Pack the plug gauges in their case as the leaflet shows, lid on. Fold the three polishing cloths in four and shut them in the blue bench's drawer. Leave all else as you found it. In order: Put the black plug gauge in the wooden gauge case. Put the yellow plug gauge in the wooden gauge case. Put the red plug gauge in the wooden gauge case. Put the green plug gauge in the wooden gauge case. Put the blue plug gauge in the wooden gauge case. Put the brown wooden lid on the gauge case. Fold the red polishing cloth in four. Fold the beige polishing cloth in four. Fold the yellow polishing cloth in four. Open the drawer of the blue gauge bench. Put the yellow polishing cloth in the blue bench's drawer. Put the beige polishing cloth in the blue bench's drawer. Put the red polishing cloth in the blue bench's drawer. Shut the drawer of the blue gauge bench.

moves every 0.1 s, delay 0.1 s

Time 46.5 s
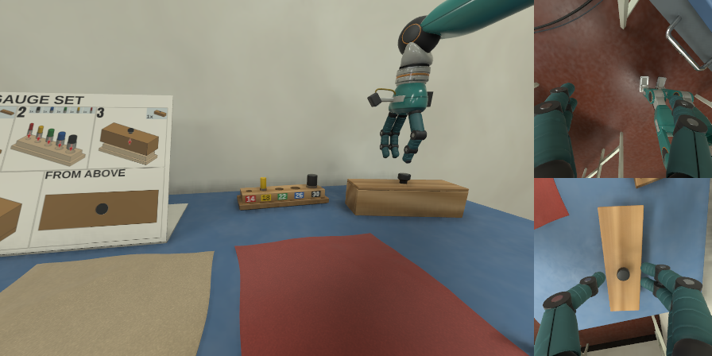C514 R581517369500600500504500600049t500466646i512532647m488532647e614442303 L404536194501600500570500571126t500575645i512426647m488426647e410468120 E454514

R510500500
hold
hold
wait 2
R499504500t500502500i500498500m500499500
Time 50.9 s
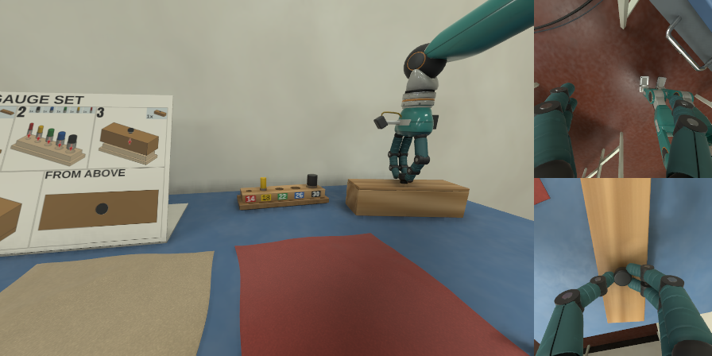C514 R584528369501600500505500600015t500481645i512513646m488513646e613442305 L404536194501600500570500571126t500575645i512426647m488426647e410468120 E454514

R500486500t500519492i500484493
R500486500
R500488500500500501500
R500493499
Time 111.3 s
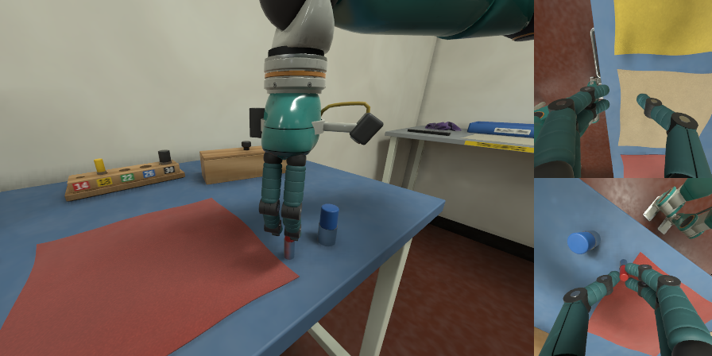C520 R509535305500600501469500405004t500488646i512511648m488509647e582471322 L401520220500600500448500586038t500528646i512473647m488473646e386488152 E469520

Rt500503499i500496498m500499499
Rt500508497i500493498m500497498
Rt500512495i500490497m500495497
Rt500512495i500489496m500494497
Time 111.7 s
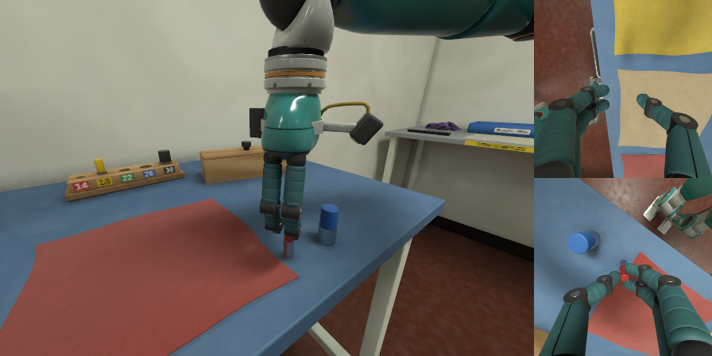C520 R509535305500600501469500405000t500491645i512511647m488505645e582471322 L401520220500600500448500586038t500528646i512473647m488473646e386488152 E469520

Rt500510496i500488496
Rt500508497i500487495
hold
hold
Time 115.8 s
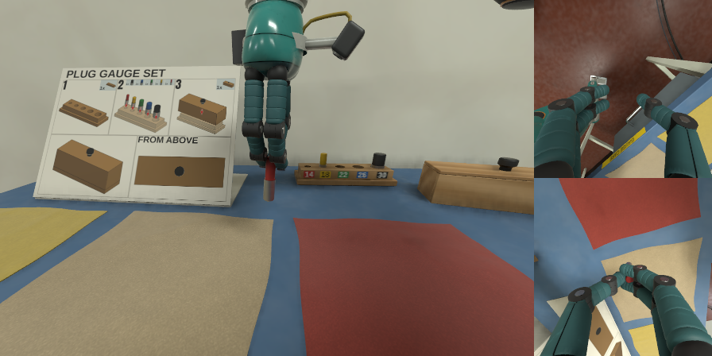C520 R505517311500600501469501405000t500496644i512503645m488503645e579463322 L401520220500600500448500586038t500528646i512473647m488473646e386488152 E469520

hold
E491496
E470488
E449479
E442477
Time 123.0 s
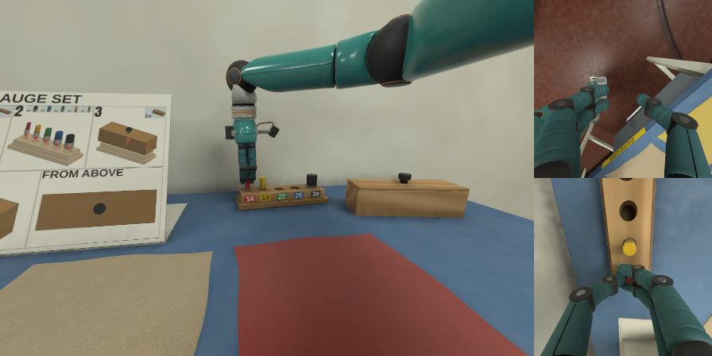C514 R490534380502600507521506402000t500496644i512501646m488502645e554474338 L405523195500600500429500570038t500528646i512473647m488473646e407491125 E454514

hold
R501498500t500508496i500495497m500495498
R501496500
R500494500
R500493500
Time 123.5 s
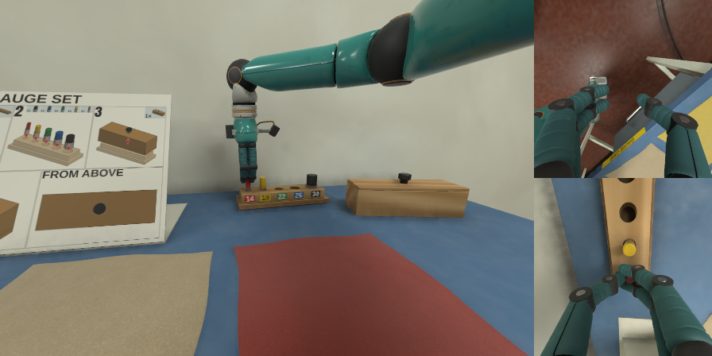C514 R490533380502600507521506402000t500496644i512502646m488502645e554473338 L405523195500600500429500570038t500528646i512473647m488473646e407491125 E454514

R500492500
R500491500
R500490500
R500489500
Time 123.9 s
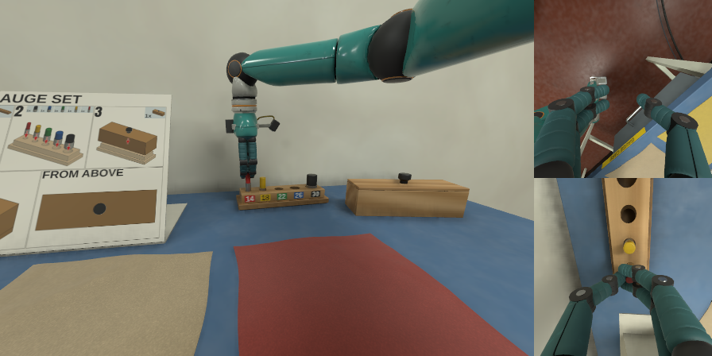C514 R490530380502600507521506402000t500496644i512502646m488502645e554471338 L405523195500600500429500570038t500528646i512473647m488473646e407491125 E454514

hold
hold
R500500500
hold
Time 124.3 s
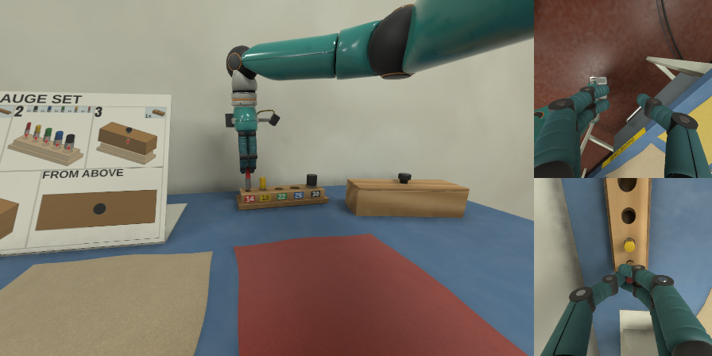C514 R490527380502600507521506402000t500496644i512502646m488502645e554471338 L405523195500600500429500570038t500528646i512473647m488473646e407491125 E454514

hold
R499501499
hold
R499502500
R499502500
R500503500
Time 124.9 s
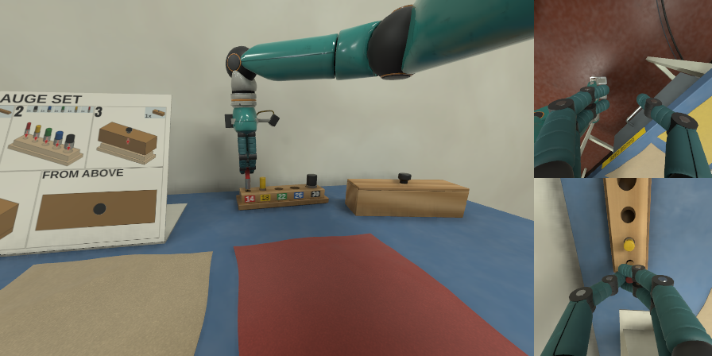C514 R490528380502600507521506402000t500496644i512502646m488502645e553471338 L405523195500600500429500570038t500528646i512473647m488473646e407491125 E454514

R500503500
R500503500
R500504500
R500505500
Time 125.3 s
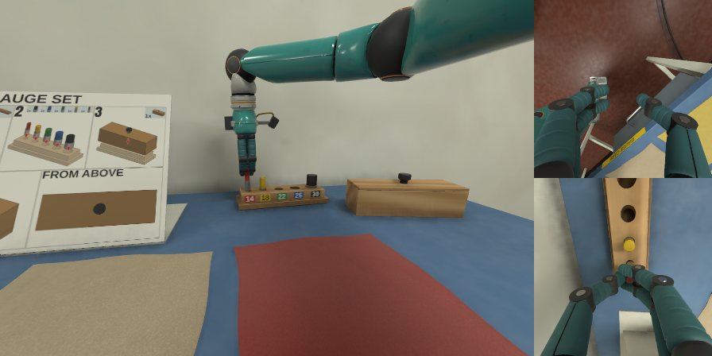C514 R490529380502600507521506402000t500496644i512502646m488502645e553472338 L405523195500600500429500570038t500528646i512473647m488473646e407491125 E454514

R500505500
R500504500
R500504500
R500504500
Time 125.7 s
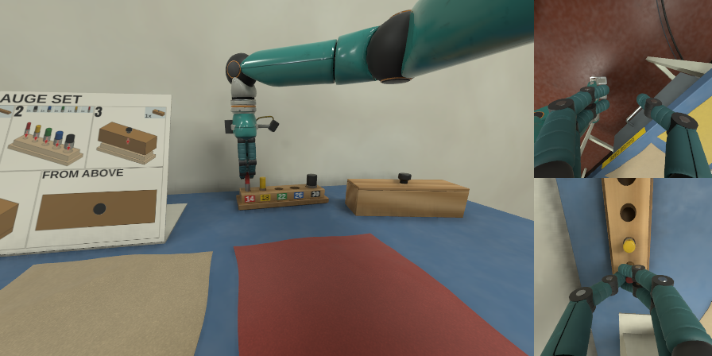C514 R490531379502600507521506402000t500496644i512502646m488502645e553473338 L405523195500600500429500570038t500528646i512473647m488473646e407491125 E454514

R501504500
R501504500
R500505501
R500505500
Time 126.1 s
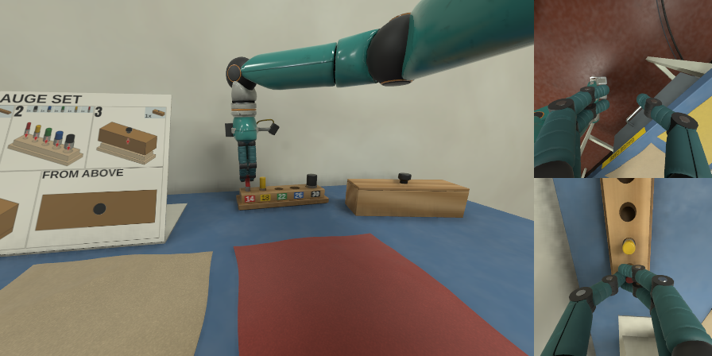C514 R490533379502600507521506402000t500496644i512502646m488502645e553474338 L405523195500600500429500570038t500528646i512473647m488473646e407491125 E454514

R500505500
R500504500
R500504500
R500500500t500509495i500493497m500494497
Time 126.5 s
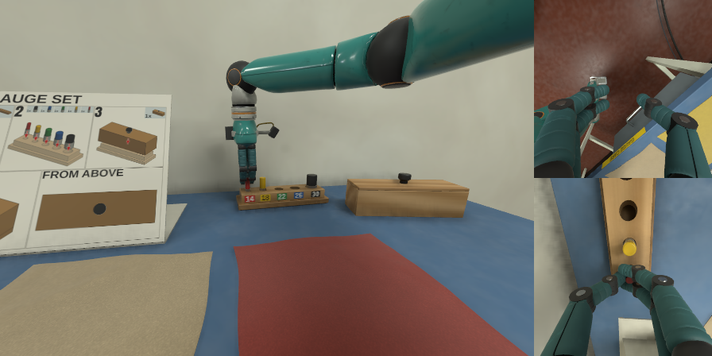C514 R490535380502600507521506402000t500496644i512502645m488502645e553474338 L405523195500600500429499570038t500528646i512473647m488473646e407491126 E454514

Rt500510495i500492497m500493497
hold
hold
hold
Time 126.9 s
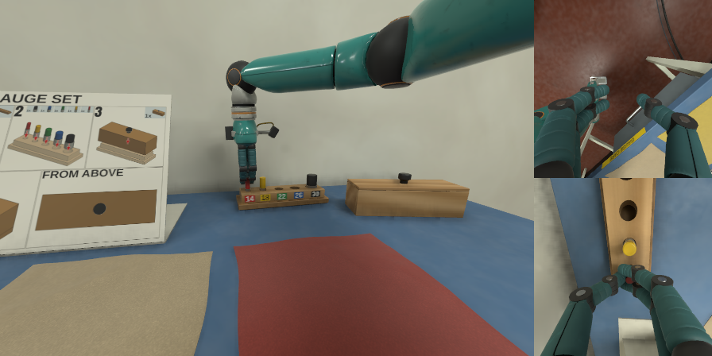C514 R490535380502600507521506402000t500496644i512501646m488502645e553474338 L405523195500600500429500570038t500528646i512473647m488473646e407491125 E454514

hold
Ri500496498
Ri500504500
hold
Rt500510495i500504500
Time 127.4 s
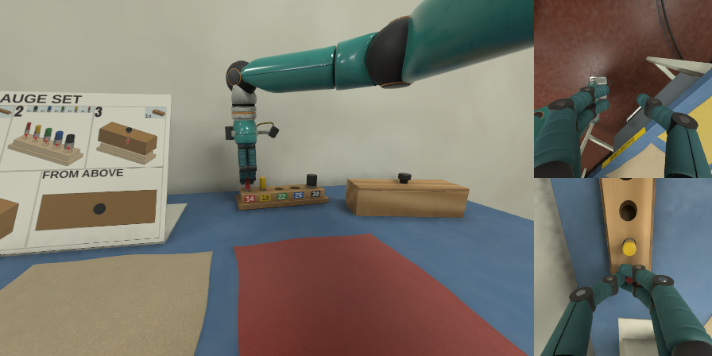C514 R490535380502600507521506402000t500497644i512504646m488502645e553474338 L405523195500600500429500570038t500528646i512473647m488473646e407491125 E454514

Ri500505500
hold
Ri500504500
Ri500505500m500495498
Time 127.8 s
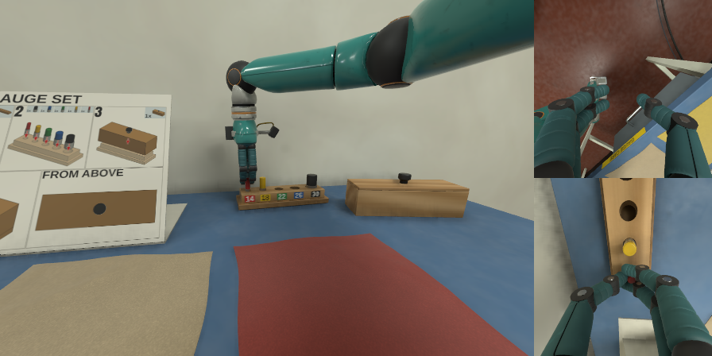C514 R490535380502600507521506402000t500498644i512507645m488503646e553474338 L405523195500600500429500570038t500528646i512473647m488473646e407491125 E454514

Ri500506501
Ri500508502
Ri500510503
hold
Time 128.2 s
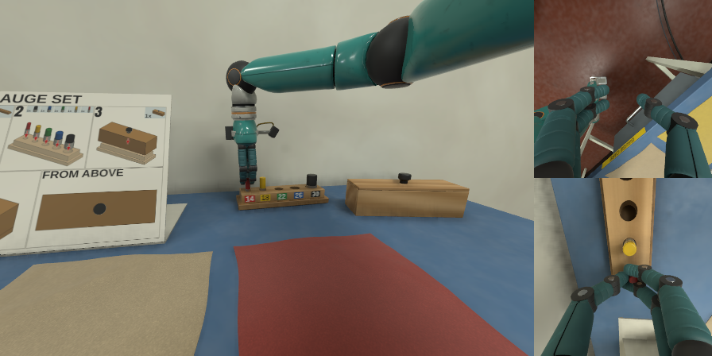C514 R490535380502600507521506402000t500499643i512510645m488504646e553474338 L405523195500600500429500570038t500528646i512473647m488473646e407491125 E454514

Ri500508503
Ri500505502
hold
R499501501
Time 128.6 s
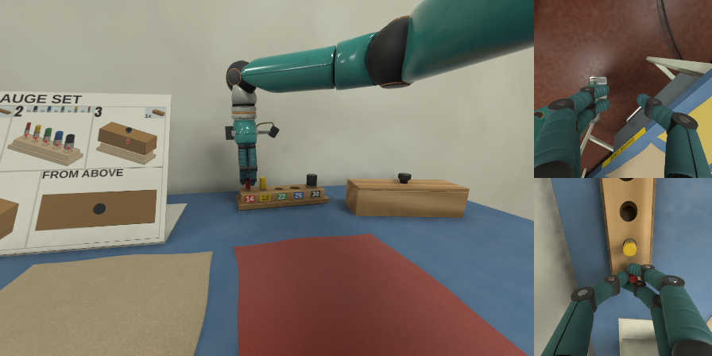C514 R490535380502600507521506402000t500499643i512514647m488504646e553474338 L405523195500600500429500570038t500528646i512473647m488473646e407491125 E454514

R499501502
R499501503
hold
hold
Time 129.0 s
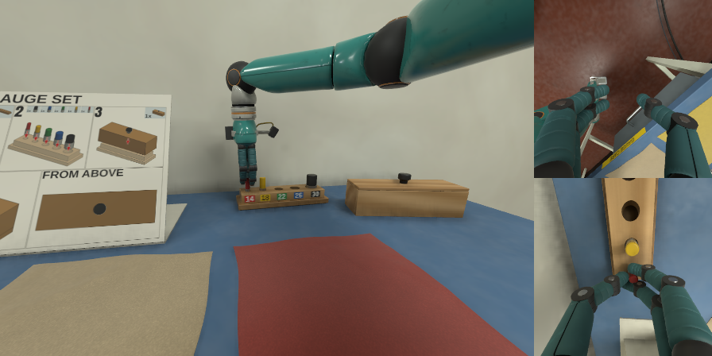C514 R490535381503600507521506402000t500499643i512515647m488504646e552474338 L405523195500600500429500570038t500528646i512473647m488473646e407491125 E454514

hold
Ri500507501
Ri500505500
Ri500504499
R500500501i500504499
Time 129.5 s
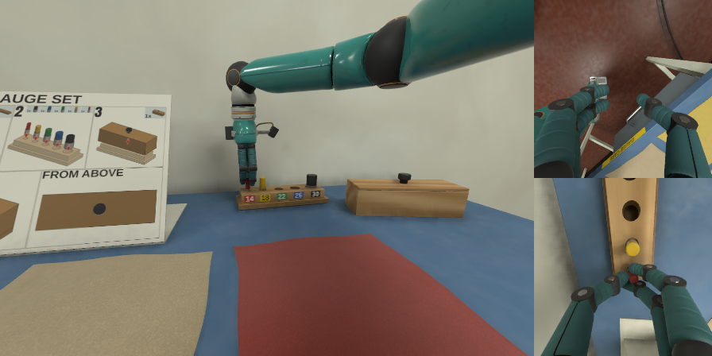C514 R490535381503600507521506402000t500499643i512518647m488504646e552474338 L405523195500600500429500570038t500528646i512473647m488473646e407491125 E454514

Ri500505499
Ri500506500
Ri500508501
Ri500508502
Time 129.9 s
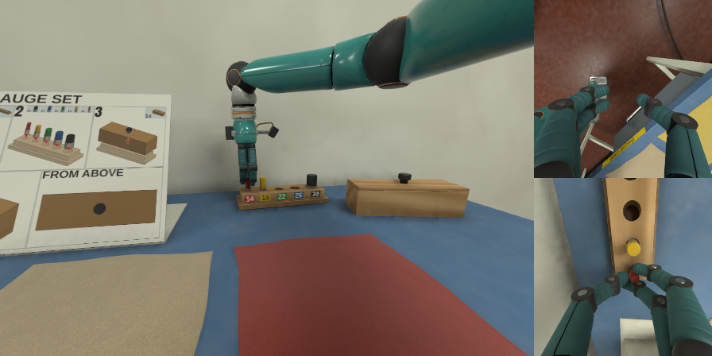C514 R490535381502600507521506402000t500499643i512523646m488504646e552474338 L405523195500600500429500570038t500528646i512473647m488473646e407491125 E454514

Ri500504502
Ri500499501
Ri500496499
hold
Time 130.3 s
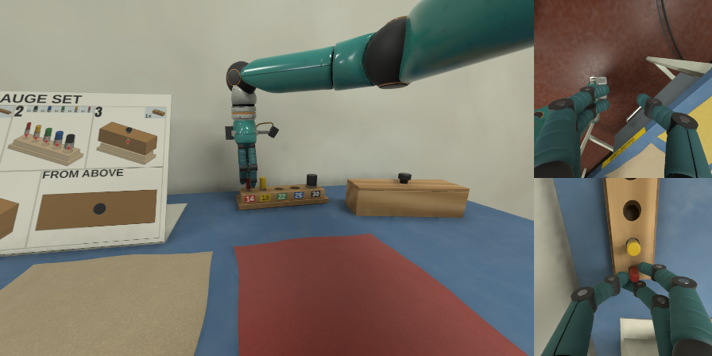C514 R490535381502600507521506402000t500499643i512528648m488504646e553474338 L405523195500600500429500570038t500528646i512473647m488473646e407491125 E454514

R500500500
R499496500
R498492499
R498490499
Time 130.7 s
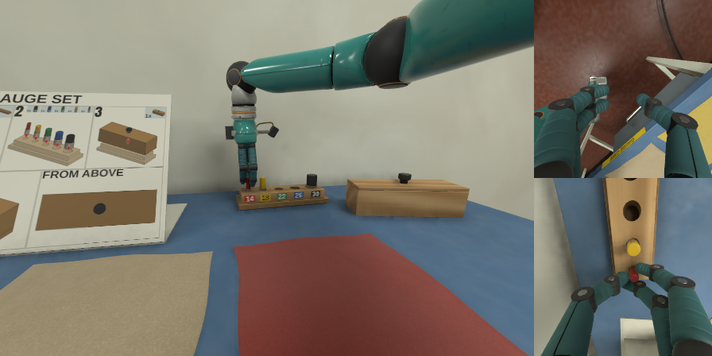C514 R489534381502600507521506402000t500499643i512525647m488504646e552474338 L405523195500600500429500570038t500528646i512473647m488473646e407491125 E454514

R499489500
R499489500
R500490500
R500494500
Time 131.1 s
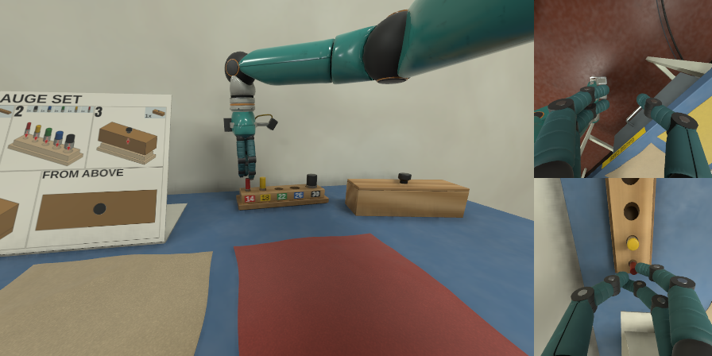C514 R489529381502600507521506402000t500499643i512525647m488504646e552472338 L405523195500600500429500570038t500528646i512473647m488473646e407491125 E454514

hold
R500500500
hold
R500499500500500501500t500491502i500489500m500510501
R499498501500500503500t500481502i500497500m500516501
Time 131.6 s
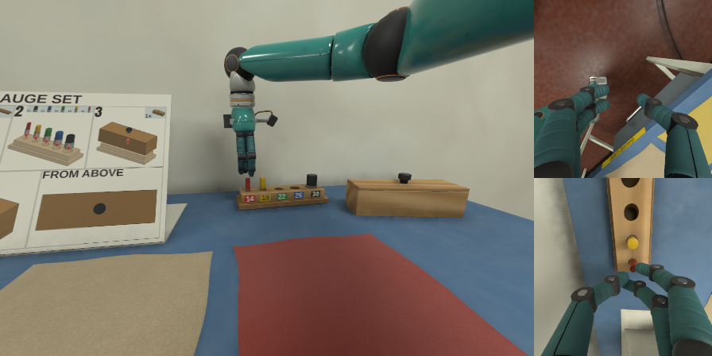C514 R489528381502600507521506402000t500499643i512525647m488504646e552472338 L405523195500600500429500570038t500528646i512473647m488473646e407491125 E454514

R498496501499500504500t500477502i500503500m500522501
R496494502497500507500t500480501
R494492503496500510500m500509500
R494491503496500512500
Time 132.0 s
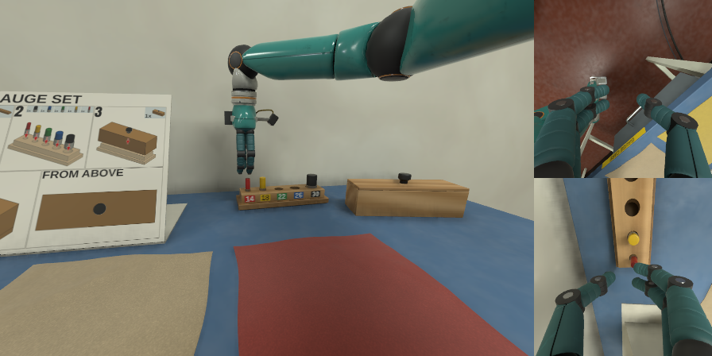C514 R487526381494600504520505402032t500476646i512525647m488524647e554472338 L405523195500600500429500570038t500528646i512473647m488473646e407491125 E454514

R493490503496500513500m500501500
R493490504496500513500
R493490504496500513500
R493491503496500512500
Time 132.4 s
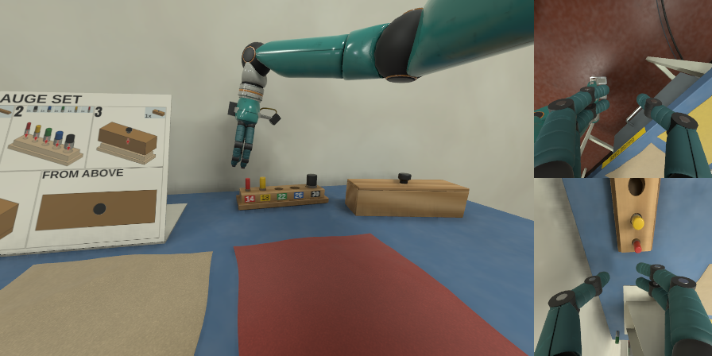C514 R484521383475597498519503402036t500473646i512526647m488526647e558472338 L405523195500600500429499570038t500528646i512473647m488473646e407491125 E454514

R494492502496500511500
R495494502497500508500
R497495502498500506500
hold
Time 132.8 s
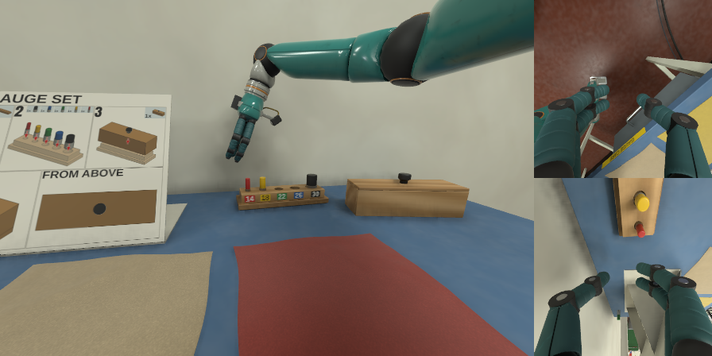C514 R481518383462592493519501402036t500473646i512526647m488526647e559474338 L405523195500600500429500570038t500528646i512473647m488473646e407491125 E454514

hold
hold
R500500500
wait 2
R504499496500501498500
R508498490500503495500
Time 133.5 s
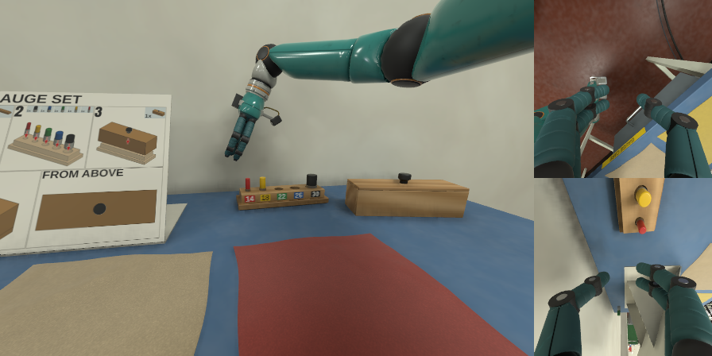C514 R481518383460591493519500402036t500473646i512526647m488526647e560473338 L405523195500600500429500570038t500528646i512473647m488473646e407491125 E454514

R514498485501505492500
R518497481501506489500e516487498
R521496477500508487500
R521496474500509486500
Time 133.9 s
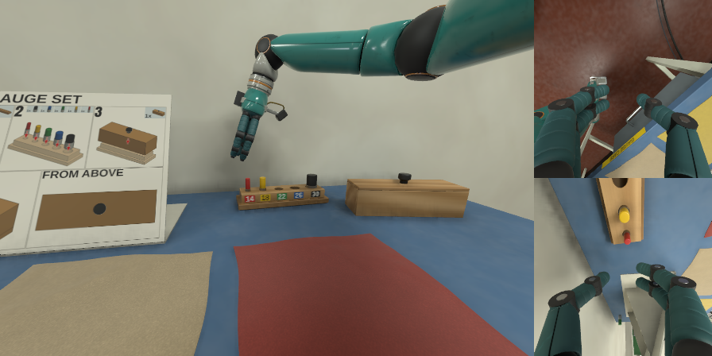C514 R488516377472596497511500401036t500473646i512526647m488526647e567469337 L405523195500600500429499570038t500528646i512473647m488473646e407491125 E454514

R521498472500508486500
R521498472500508486500
R520499470500510487500
R518499469499511490500
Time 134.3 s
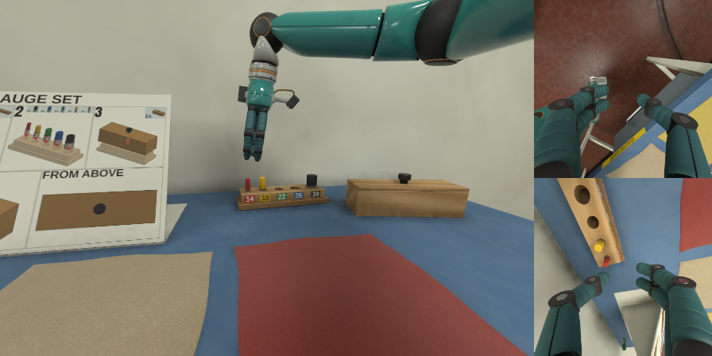C514 R497516364492600500497500400036t500473646i512526647m488526647e572465336 L405523195500600500429500570038t500528646i512473647m488473646e407491125 E454514

R518500468499513494500
R518500469499516498500
R518500468499517500500
R518500467499517500500
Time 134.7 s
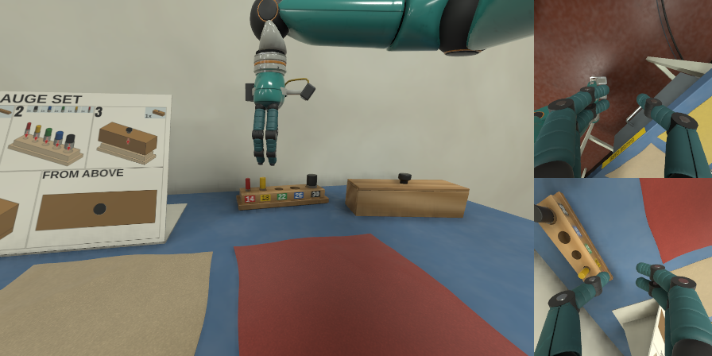C514 R506515351500600501476501403036t500473646i512526647m488526647e580462334 L405523195500600500429500570038t500528646i512473647m488473646e407491125 E454514

R518500466499517500500e523485489
R518500466499517500500
R518500465499517500500
R517501465499516500500
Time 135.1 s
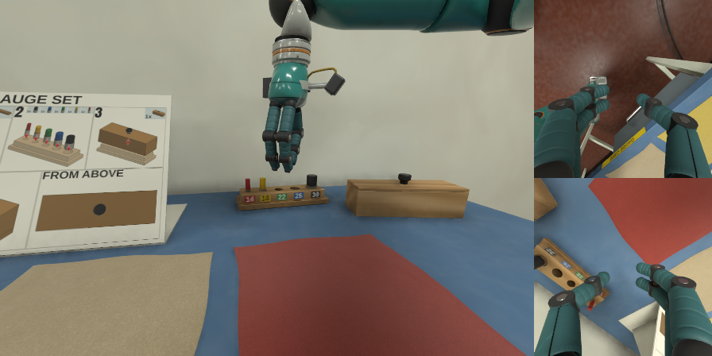C514 R514516336500600501452501412036t500473646i512526647m488526647e590456329 L405523195500600500429500570038t500528646i512473647m488473646e408491125 E454514

R516500467499515500500
R514500471499514500500
R510500477499511500500
R507500483499507500500
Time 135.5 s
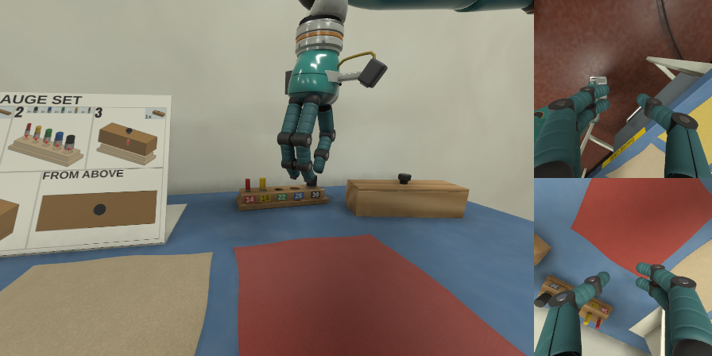C514 R520516322500600501434500425036t500473646i512526647m488526647e596452324 L405523195500600500429500570038t500528646i512473647m488473646e408491125 E454514

R504501491499504500500
hold
hold
hold
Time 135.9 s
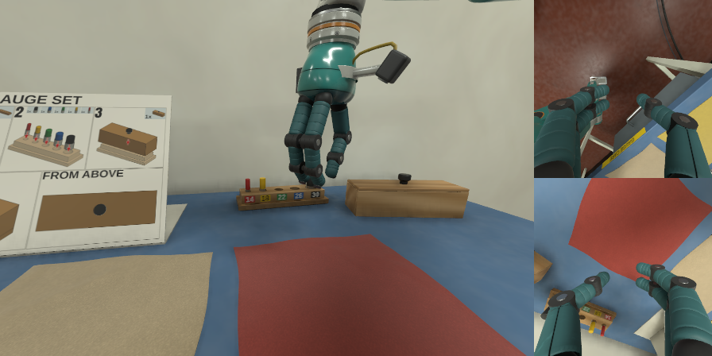C514 R522516319500600500430500428036t500473646i512526647m488526647e597452324 L405523195500600500429500570038t500528646i512473647m488473646e408491125 E454514

hold
B500503497
B499506494
B499509491
